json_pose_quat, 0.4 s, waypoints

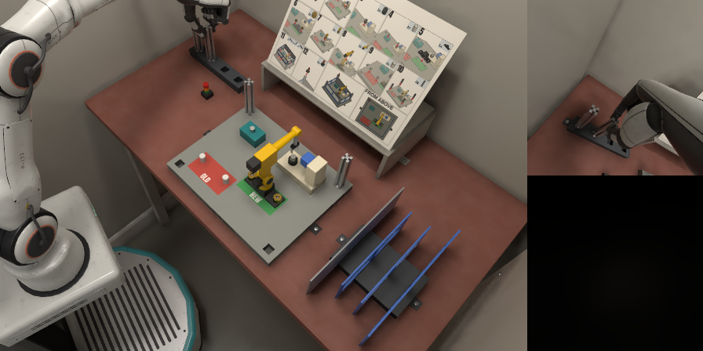R 686 357 139, 3 0 -100, 99 16 2, 3, tips 22 47 176, 23 82 178, 9 62 95, -14 58 84, -30 58 77. Base. Camera 288 -578 956, 28 45 -85, 85 -53 0
{"arm": {"position": [0.686, 0.357, 0.139], "rotation": [0.010, 0.647, 0.762, 0.008], "gripper": 0.003, "thumb": [0.022, 0.047, 0.176], "index": [0.023, 0.082, 0.178], "middle": [0.009, 0.062, 0.095], "ring": [-0.014, 0.058, 0.084], "little": [-0.030, 0.058, 0.077]}, "base": [0.000, 0.000, 0.000]}

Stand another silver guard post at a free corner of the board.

{"arm": {"position": [0.681, 0.349, 0.177], "gripper": 0.000, "thumb": [0.023, 0.066, 0.171], "index": [0.026, 0.064, 0.172], "middle": [0.009, 0.062, 0.090], "ring": [-0.014, 0.059, 0.080], "little": [-0.031, 0.059, 0.073]}}
